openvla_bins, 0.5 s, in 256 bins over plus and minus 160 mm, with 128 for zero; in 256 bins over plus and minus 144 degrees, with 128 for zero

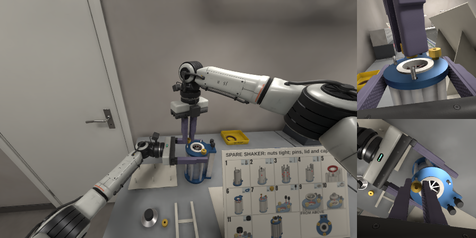R 40 82 497, 0 88 47, 90 -21 38, 20. L 103 135 526, 100 0 0, 0 49 -87, 100. Base. Camera 536, 0 -88 -48

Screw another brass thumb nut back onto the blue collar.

127 130 130 128 128 128 21 128 128 128 128 128 128 180 128 128 128
